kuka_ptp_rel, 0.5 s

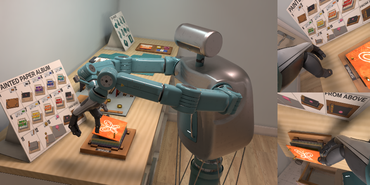R joints 104 16 -82 60 127 -78 112, 587 46 89, -34 93 -13, 2 -13 -99, 14, tips 15 33 124, 21 61 126, 4 63 126. L joints 122 30 -96 51 98 -75 4, 703 261 121, -19 6 -98, -93 30 20, 50, tips 15 -14 124, 21 -79 125, 4 -79 125. Torso joints 157. Base. Camera 933 1384 717, -32 -88 -35, -95 31 9

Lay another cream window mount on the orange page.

R: PTP_REL {A1 -0.20, A2 1.98, A3 0.22, A4 2.50, A5 -0.11, A6 0.17, A7 0.53}
R: SET_index({index_x 0.0, index_y 1.4, index_z -0.9})
